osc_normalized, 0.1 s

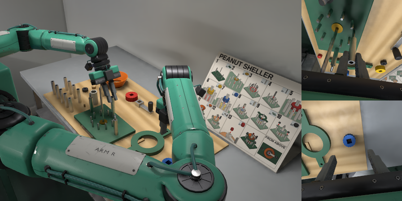R 483 -382 150, 0 0 -100, -17 -98 0, 70. L 537 -40 121, -7 -43 -90, 99 -17 0, 15. Camera -71 -777 723, 63 55 -54, 66 -75 1

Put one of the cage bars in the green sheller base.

[0.000, 0.000, 0.000, 0.000, 0.000, 0.000, -0.27, 0.001, -0.001, -0.003, 0.000, 0.000, 0.000, 0.79]
